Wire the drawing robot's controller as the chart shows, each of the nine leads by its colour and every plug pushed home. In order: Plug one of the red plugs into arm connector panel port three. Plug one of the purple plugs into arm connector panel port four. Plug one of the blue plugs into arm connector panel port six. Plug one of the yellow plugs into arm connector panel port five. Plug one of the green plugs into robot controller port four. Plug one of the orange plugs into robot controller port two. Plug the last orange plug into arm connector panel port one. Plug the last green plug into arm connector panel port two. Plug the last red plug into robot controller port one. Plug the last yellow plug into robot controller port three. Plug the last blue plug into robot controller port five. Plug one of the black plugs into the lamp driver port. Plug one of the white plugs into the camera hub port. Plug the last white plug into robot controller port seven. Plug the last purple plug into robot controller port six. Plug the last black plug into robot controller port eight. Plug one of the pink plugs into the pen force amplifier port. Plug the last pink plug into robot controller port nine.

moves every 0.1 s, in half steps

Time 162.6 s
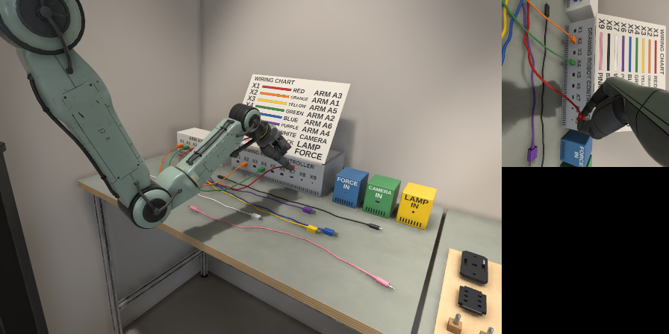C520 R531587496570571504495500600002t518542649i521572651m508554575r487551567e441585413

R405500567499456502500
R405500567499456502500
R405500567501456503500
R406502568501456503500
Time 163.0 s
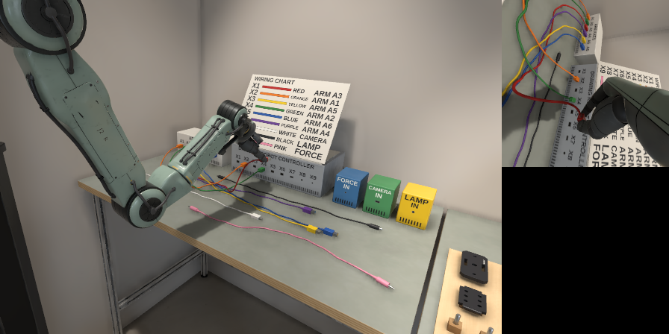C520 R510587512565571526462501593002t518542649i521572651m508554575r487551567e438585414

R406504568501456503500
R410514565501454503500
R418526562501454503500
R430544561501458503500
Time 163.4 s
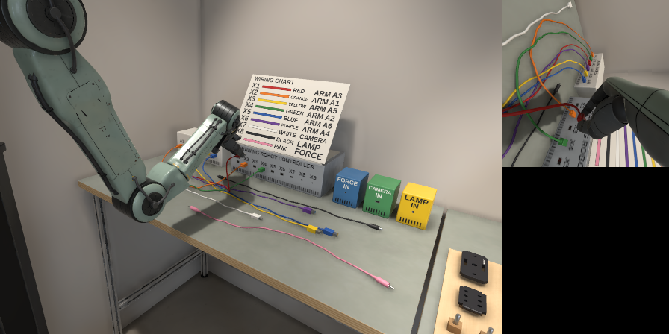C520 R490590527552572546434500575002t518542649i521572651m508554575r487551567e437584419

R448556561501462503500
R471558559501470503500
R490552556501478503500
R506540547502486501500
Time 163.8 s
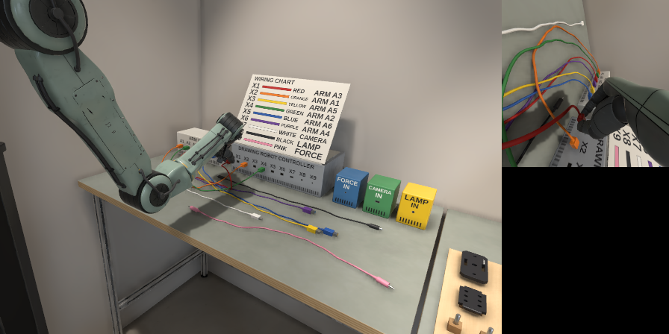C520 R482603540540572556419500558002t518542649i521572651m508554575r487551567e440581425

R515528534502492501500
R511514519
hold
Rt502516495i503483494
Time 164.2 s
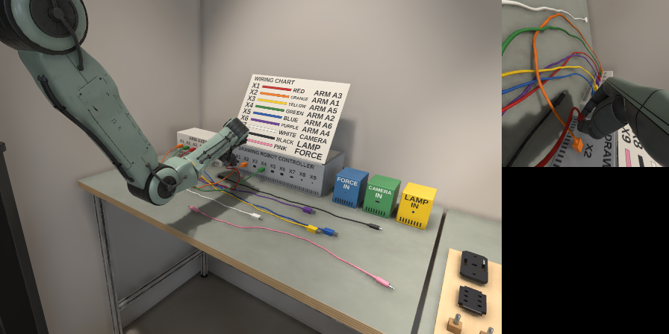C520 R484606545538572558417499555002t518542649i521572651m508554575r487551567e443579429

Rt502511497i502488497
Rt502510497i502490497
hold
hold
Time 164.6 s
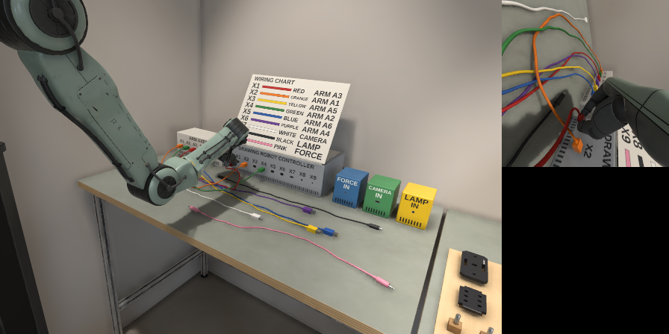C520 R484606545538572558417499555003t518541649i522572651m508554575r487551567e443579429

R501500503502508501500
R504500506501514503500
R503502508501516503500
R505502509504516502500
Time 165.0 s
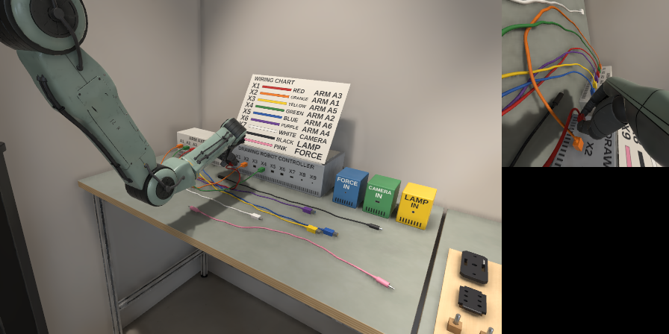C520 R485606547541572555422497562003t518541649i522572651m508554575r487551567e441579429

R505502509i501489497m500500501
R504498506i501490497
R504498504500502500500
R504500504t502510498r500500501
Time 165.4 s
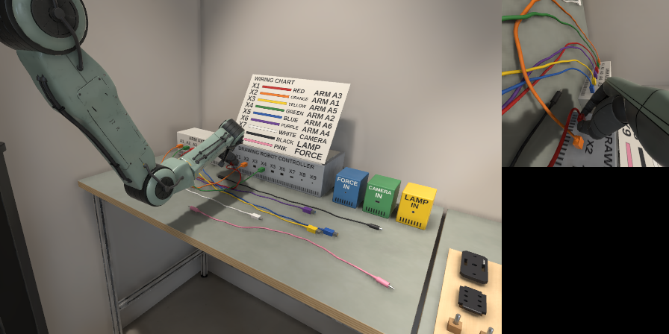C520 R486607548543572554425496565003t518541649i521572651m508554576r487551567e441579429

R502500505
R503500504500498500500
Rt501512497i501489497
Rt501513496i502487496r500500499
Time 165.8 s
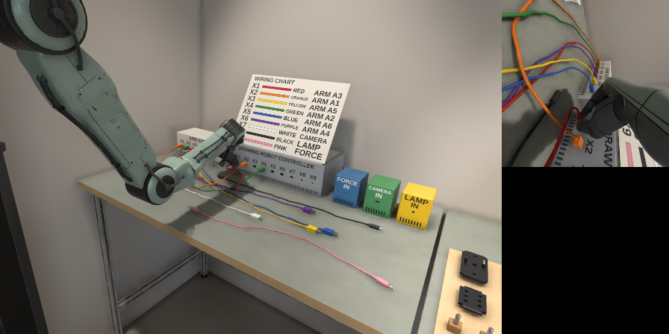C520 R486607548543572554424496565003t519541649i521572651m508554576r487551568e441579430

R503500504t501514495i502485495
Rt501516495i503483495
Rt501520493i503479492
Rt502530488i505470487r500500501
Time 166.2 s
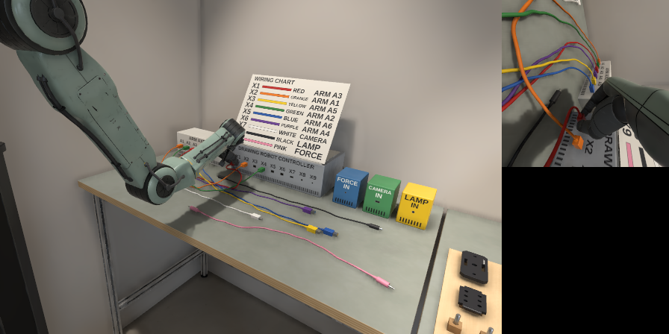C520 R486607549543572554424496565002t519542649i521572651m508554576r487551567e441579430

Rt503533486i506467485
R504500504
R504500504501498498500i505467485r500500499
R507500508m500500499
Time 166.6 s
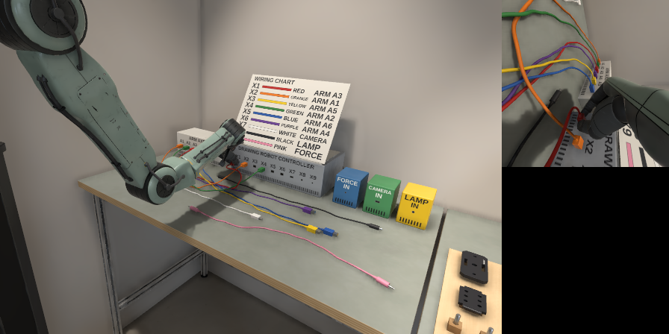C520 R486607549543572555424496565001t518542649i522571651m508554576r487551568e442579430

R511500510500498500500
R513498513500496500500
R516500517
R517502515500496500500
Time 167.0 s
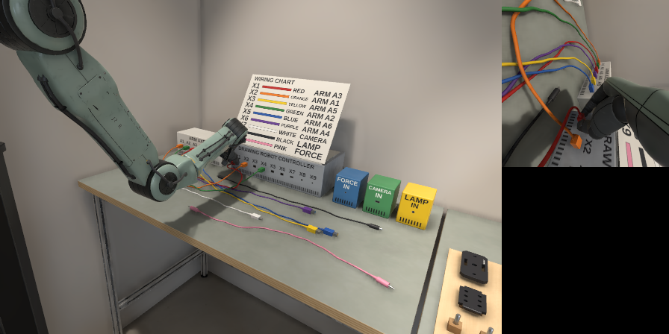C520 R487607550541572555422496563001t519542649i521571651m508554576r487551567e443577432

R516502512
R516502512501498498500
R518502513501498498500
R522502515501498498500
